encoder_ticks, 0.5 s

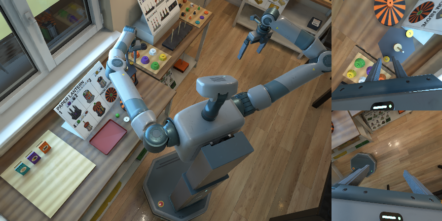R joints 13 112 12 120 -58 100 -148, 360 -484 475, 0 0 -100, 0 -100 0, 128. L joints 91 9 -104 48 -80 81 -151, 784 95 181, 0 0 -100, 15 99 0, 40. Torso joints 735. Base. Camera -291 456 1490, 42 -28 -87, -41 -91 9
2198,3323,2184,3410,1387,3186,367,128,3085,2152,867,2595,1137,2966,331,40,735,0,0,2048

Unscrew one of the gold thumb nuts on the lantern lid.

2198,3323,2184,3410,1387,3186,367,128,3068,2148,864,2585,1130,2952,327,40,735,0,0,2048
